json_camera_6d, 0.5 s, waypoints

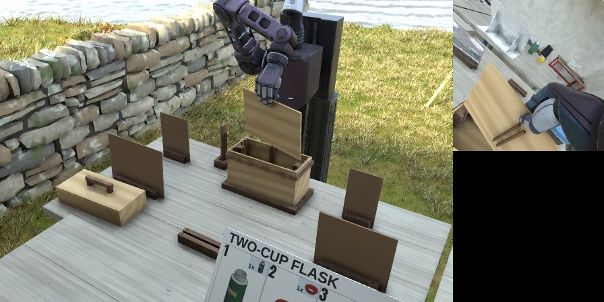R 135 -149 1397, -1 87 49, -55 41 -73, 0, tips 15 33 103, 18 45 106, 6 43 104, -10 40 102, -22 40 91. Base. Camera 893, 1 -87 -49
{"arm": {"position": [0.135, -0.149, 1.397], "rotation": [0.837, 0.276, -0.473, -0.547, 0.411, -0.729], "gripper": 0.000, "thumb": [0.015, 0.033, 0.103], "index": [0.018, 0.045, 0.106], "middle": [0.006, 0.043, 0.104], "ring": [-0.010, 0.040, 0.102], "little": [-0.022, 0.040, 0.091]}, "base": [0.000, 0.000, 0.000]}

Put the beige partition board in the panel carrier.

{"arm": {"position": [0.139, -0.151, 1.404], "rotation": [0.878, 0.239, -0.415, -0.478, 0.394, -0.785], "gripper": 0.000, "thumb": [0.015, 0.070, 0.078], "index": [0.015, 0.017, 0.087], "middle": [0.004, 0.032, 0.098], "ring": [-0.010, 0.036, 0.100], "little": [-0.022, 0.040, 0.091]}, "base": [0.000, 0.000, 0.000]}
